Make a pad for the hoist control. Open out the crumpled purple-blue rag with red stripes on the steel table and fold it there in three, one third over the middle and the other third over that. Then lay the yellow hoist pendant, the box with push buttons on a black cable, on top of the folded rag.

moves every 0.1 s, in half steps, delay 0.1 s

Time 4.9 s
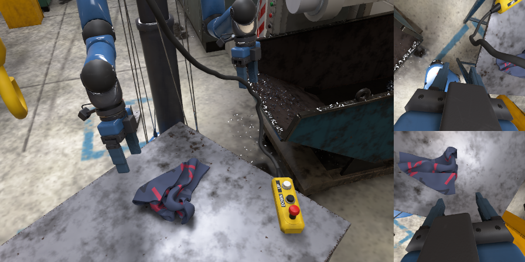C542 R451646383514596475475479406076e421599475 L531648465508597477432488428049e511628548

R521494498506544489500 L413518478503500507500
R521496498506544489500 L417516466505498507500
R519496495506542491503 L419514453507496507500
R517496495508540491500 L423514443509496506500
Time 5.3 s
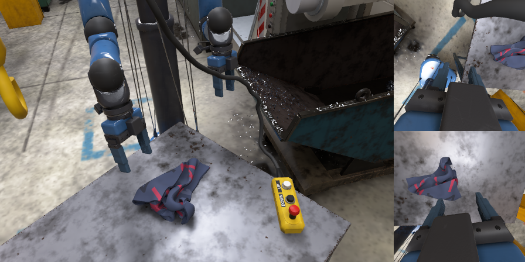C542 R455645383514596474443486419079e424597473 L512652459504598479433487427049e508627542

R519496495508540489500 L425514442509496506500
R519498495506542491500 L427512442509496506500
R517496497504540491500 L429512444509496506500
R514494499504536491500 L434510449509496506500
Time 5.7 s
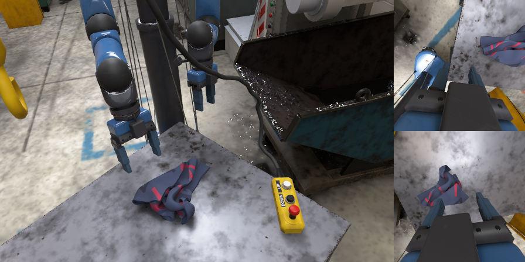C542 R459645381512596475420495440079e426594472 L495655446501599487436491424049e503622527

R512496500503526492500 L450506462505498505500
R508498499503516496500 L468504476503500505500
R504498501502508498500 L486502489502500502500
R502498500
